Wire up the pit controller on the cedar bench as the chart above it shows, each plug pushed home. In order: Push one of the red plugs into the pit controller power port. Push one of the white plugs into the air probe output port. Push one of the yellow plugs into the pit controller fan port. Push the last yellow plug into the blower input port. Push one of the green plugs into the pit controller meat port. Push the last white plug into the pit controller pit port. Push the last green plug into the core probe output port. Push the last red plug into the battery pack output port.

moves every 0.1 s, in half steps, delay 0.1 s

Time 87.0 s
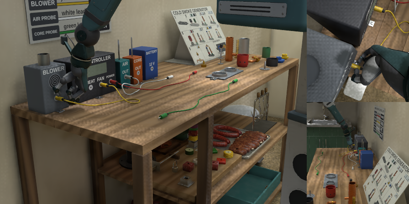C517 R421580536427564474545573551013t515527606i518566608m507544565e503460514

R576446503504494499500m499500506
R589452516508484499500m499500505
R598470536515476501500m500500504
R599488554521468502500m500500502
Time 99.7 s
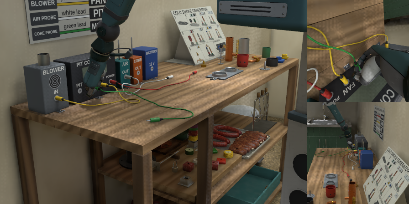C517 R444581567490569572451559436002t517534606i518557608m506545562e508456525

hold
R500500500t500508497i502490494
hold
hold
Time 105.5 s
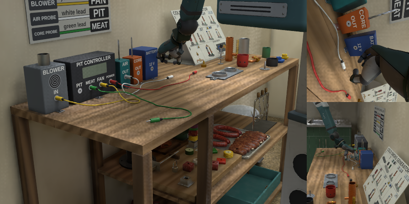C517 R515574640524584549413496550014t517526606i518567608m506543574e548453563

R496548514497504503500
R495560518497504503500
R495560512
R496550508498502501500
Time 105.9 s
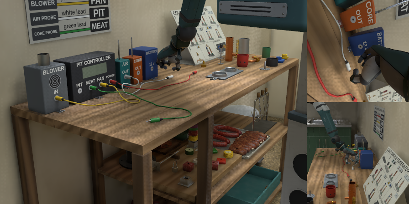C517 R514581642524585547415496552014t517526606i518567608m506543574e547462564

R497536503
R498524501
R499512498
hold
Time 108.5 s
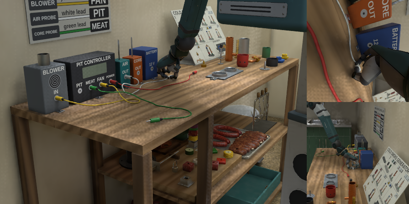C517 R513591643524586545415496553001t517534606i519557608m506543565e547471564

R513458481t503516490i503485491
R508448466499496496500t502512493i502489494m500501498
R489454440496486489500t502510494i502492495m500501498
R470468419495476485500t502511493i502490494m500501499
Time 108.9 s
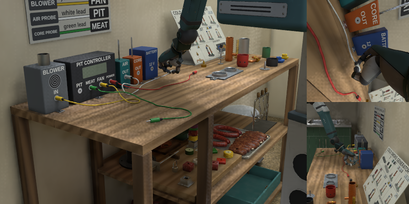C517 R515583638525586546414498551002t518534607i518557608m506545563e547461564

R456478403495470483500t501513492i502488493
R449480399494468481500t501515491i502487492
R444482398494466481500t502516491i502485491
R440484397496464480500t503517491i498485490
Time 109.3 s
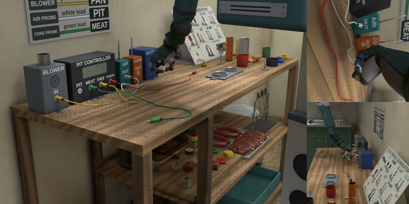C517 R506578618526584548406510532000t516535605i523556608m506545562e541449558

R436486399496462480500t505516491i501484489
R432488400496462480500
R432490400496462482500
R435492401496460482500
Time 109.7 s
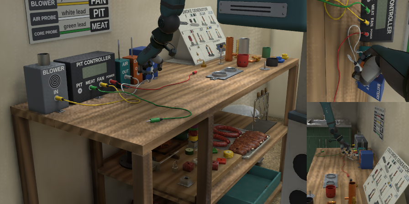C517 R493575598523582553403524506001t517535606i519556608m506545562e532442549

R435496401498458482500t503515492i503486491
R433500402498458482500t503516491i503485490
R432504404498458482500t502514492i503487491
R428506405498458482500t502516491i503485490
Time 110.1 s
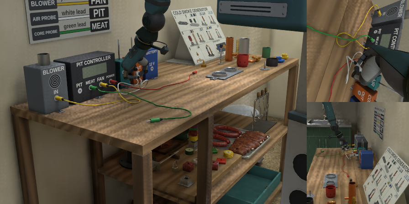C517 R480574579517579558410536477001t518535606i519556608m506545562e523438538

R427506404499458484500t503517490i504484489
R425506404500458485500t502515492i503486491
R426508406501458485500t502516491i503485490
R426510412501460483500t502512494i503489493
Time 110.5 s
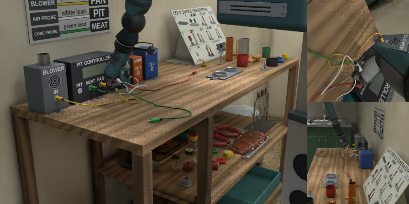C517 R465575560508578562426547452001t518535606i519556608m506545562e514440527

R424516434501464483500i503488492
R425522461501470485500t502514492i503486491
R434526492500478487500t502516491i503485490
R449522510501486491500t502517490i503484489
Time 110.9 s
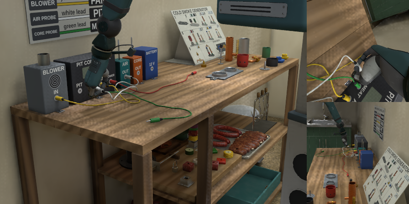C517 R449579549502577564446554436001t518535606i519556608m506545562e507447518

R468516517501494496500i503484489
R481508512501498497500
R492504507
Rt502512494i502487492
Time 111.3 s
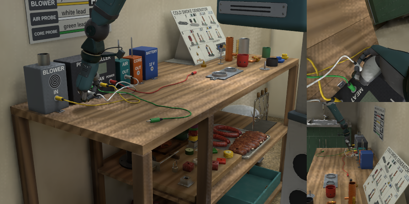C517 R443582552502577564451556434001t518535606i519556608m506545562e505456518

R500500500500500500500t502508496i501491494m500500499
Rt501507497i501493495
Rm501500500
Rt501507497m500500501
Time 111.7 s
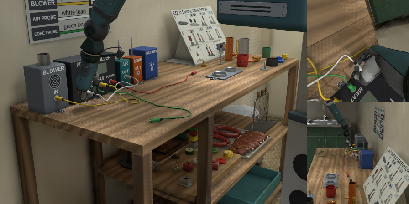C517 R443582553502577564451556434001t518535606i518557608m506545561e505456518

R502500499
hold
R500500500
R495500504499500496500
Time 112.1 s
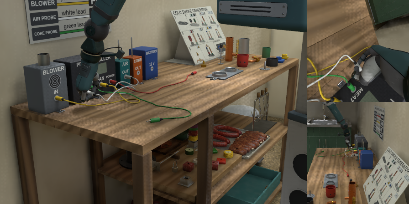C517 R443582552502577564451556434001t518534606i519557608m506545562e505456518

R490500507497500490500
R485500511494500487500
R485498511494502487500
R487498511494502489500
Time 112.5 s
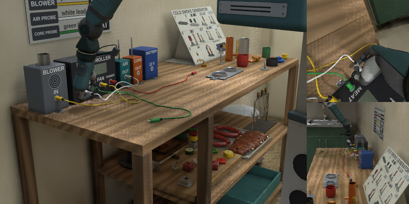C517 R441582554507578562455558432001t518534606i519557608m506545562e505460519

R488498508497502490500
R491500505498500492500
R495500504
R499500503499500498500
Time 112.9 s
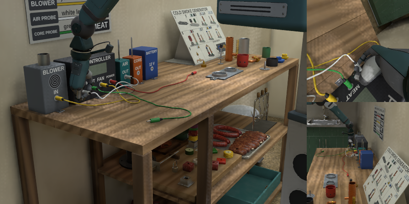C517 R439582555512579560458559431001t518534606i519557608m506545562e504466519

hold
R500500500
hold
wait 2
R500498500501500502500
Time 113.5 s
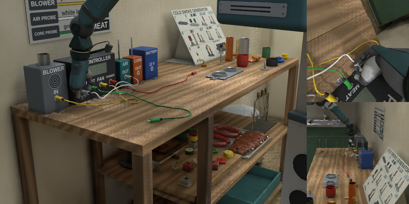C517 R439582556513579560458559431001t518534606i519557608m506545562e504467519

hold
R499498503501500502500
R497500503
R497500503
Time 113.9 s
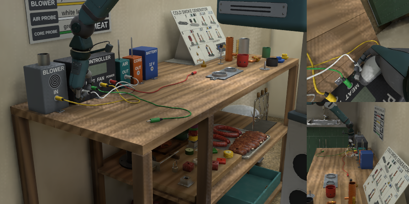C517 R438582556512579560457559431001t518534606i519557608m506545562e505467519

R495500504
R494498506
R494498506
hold
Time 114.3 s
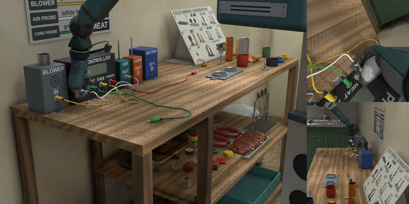C517 R437582557512579560457559431001t518534606i519557608m506545562e505468520

Rt500509496i502490494
Rt500511495i502489493
Rt501512494i503487492
Rt501514493i503486491
Rt501516491i503484489
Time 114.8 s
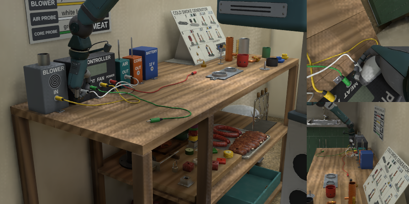C517 R437582557512579560457559431001t518535606i518557608m506545562e505469520

Ri504483489
R497498503501500502500
R495498504501498504500t501517491
R492496507501498504500
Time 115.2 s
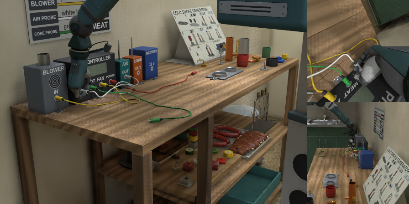C517 R437582557512579560457559431001t518535606i519556608m506545562e505469520

R490496509503496503500
R488494508504496505500
R487494506
R486492509502498506500
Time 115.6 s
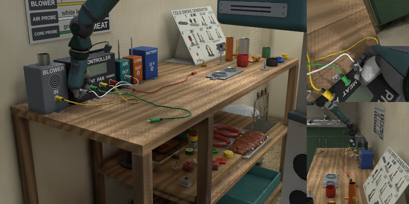C517 R436582558509578562458559431001t518535606i518557608m506545562e505468520

R487492511504498505500
R488494510504496505500
R490496509504496505500
R488498510
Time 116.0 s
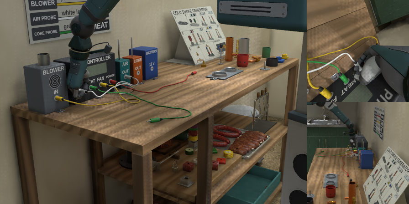C517 R435582559506578563457559431001t518535606i518557608m506545562e505468520

R488498508
R486496509
R485494507
R485492507
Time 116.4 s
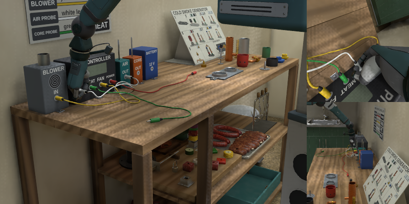C517 R435582559504577564458559431001t519535606i518557608m506545562e505468520

hold
hold
R491496505t500509496i502491495
R494498500t499500500i500499500
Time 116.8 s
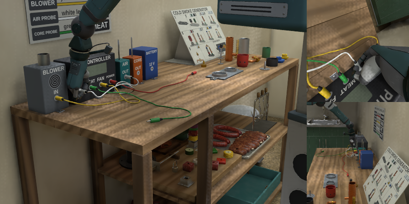C517 R435582559504577564458559431001t520535606i518557608m506545562e505468520

R497498499t500498500i500502500
R499500498t500496501i499504500
R501494491500500500500t499491500i499511499m500499503
R505482482500498500500t498491501i499511499m500499506
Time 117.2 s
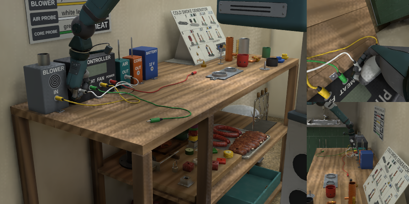C517 R434581558503577564457559431005t520532606i518560608m506545563e505467520

R512460467500496500500t498494501i499506500
R523444455500496500500t498500500m500500506
R539440450497506505500i500499500m500500506
R552448452497522509500m500499505
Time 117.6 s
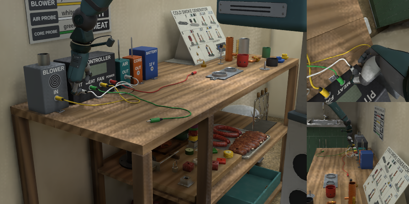C517 R437574552501577564459559430016t518525607i517568608m506544569e505456517

R557466461492538513500
R556484472488552516500
R554496479485556519500m500500501
R555496480486558521500
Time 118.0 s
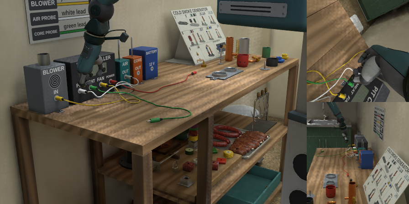C517 R449567543510581557434549443014t517526606i517568608m506543574e509439514

R555494480484556522500
R555494480484556522500
R553496483482554523500
R553498483480554523500
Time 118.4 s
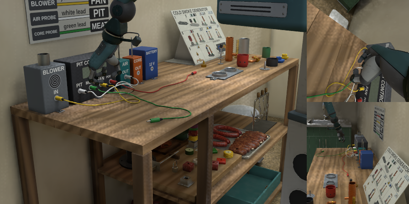C517 R461566538517589542409531471014t517527606i517568608m506543574e512431514

R556500484480554523500
R558502484478552524500
R558506484479552526500
R559510481477552526500
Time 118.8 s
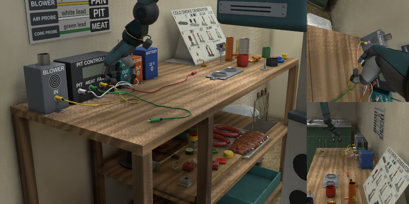C517 R472566534513597522401512505014t517527606i517568608m506543574e515427515

R559514481477550526500
R557514482475550527500
R559516481473550527500
R560518479473548527500
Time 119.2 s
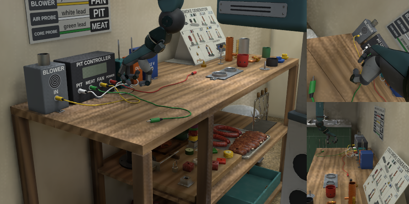C517 R483569529498600503408497540014t517527606i517568608m506543574e515429518

R561520481474546529500
R559522481472546530500
R559524481472546530500
R559524481472544532500
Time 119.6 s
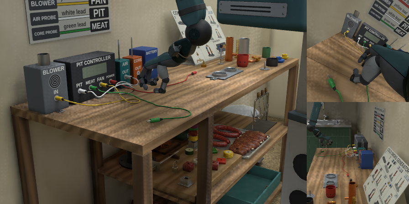C517 R493572525478597489425491566014t517527606i517568608m506543574e512438522

R557522482472540532500
R553522481474536529500
R543520484478528524500
R534518489483522518500
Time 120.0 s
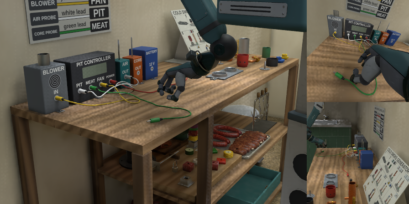C517 R505577520451585480452493588014t517527606i517568608m506543574e509456527

R523512493487516512500
R513508496492510509500
hold
hold
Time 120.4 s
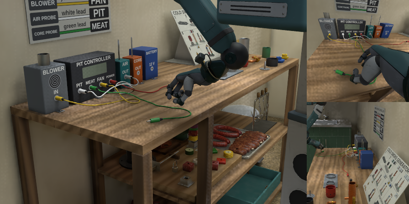C517 R509579518442579479462496592014t517527606i517568608m506543574e509467528

hold
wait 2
R494504496500498500500
R484508488500494500500
R468516479500488500500
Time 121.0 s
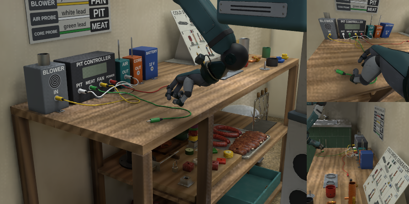C517 R509579518442579479461496592014t517527606i517568608m506543574e509468528

R457522470500484500500
R451530465500482500500
R456534468500484500500
R470536478500488500500
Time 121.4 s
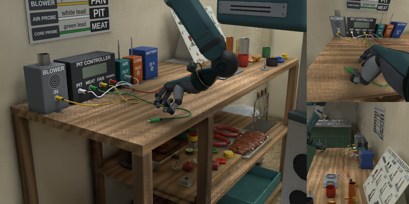C517 R499585512445579472451496587014t517527606i517568608m506543574e505469520

R486534488
R496526493
R501518497
R500510500
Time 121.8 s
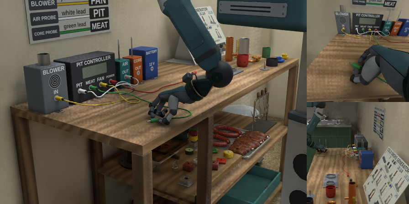C517 R496591509446579470447496585014t517527606i517568608m506543574e503474516

hold
hold
hold
Rt500504501i501495500
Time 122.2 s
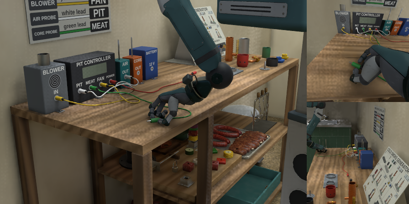C517 R497591509446579470447496585013t518527606i517568608m506543574e503475516

hold
Ri500495500
Rt499503500i500495500
Rt499502500i500495500
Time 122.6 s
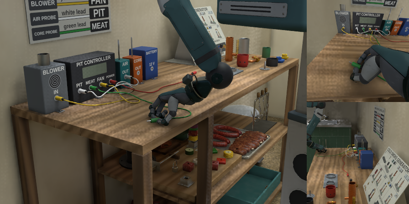C517 R497591509446579470447496585007t518530607i518562608m506543574e503475516

Rt499502500i500495500
Rt499503500i500495500
Rt499504500i500495500
Rt500503498i501496498m500500499
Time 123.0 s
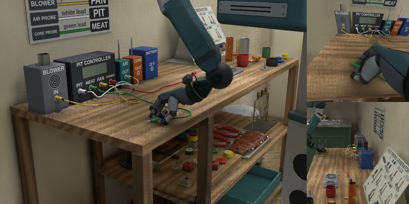C517 R496592509446579470447496585003t518532607i518557608m506543574e503475516

Rt500511495i502489494m500500497
Rt501518490i504484489
Rt501519490i504483489m500500497
Ri504483488m500500497
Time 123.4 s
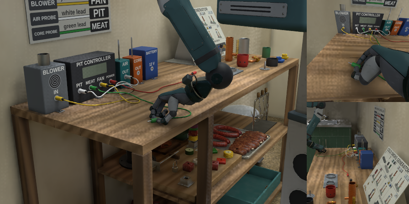C517 R496592509446579470447496585001t518534606i519556608m507544572e503475516

Rm500500497
Rm500500497
Rm500500497
hold
R500500500m500500497
R500490500
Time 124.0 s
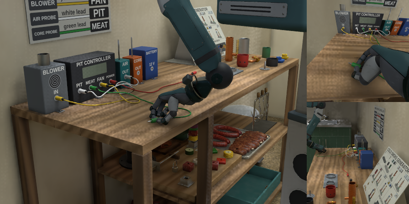C517 R497592509446579470447496585000t518535606i518556608m507544567e503475516

R499476503
R500458513499504498500t502514493i503486491m500501498
R501448529495512497500t501510495i502489493m500501498
R502454558491524497500t502508496i502491495m500501498
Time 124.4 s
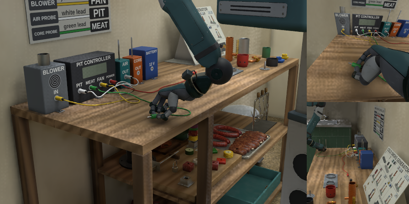C517 R496587510446579471448497586000t517535606i518556608m507544564e503470517

R502466585486534494500
R506474603483540493500
R506478609482540495500t501509496i502490494
R506480611482540495500t501511495i502489493
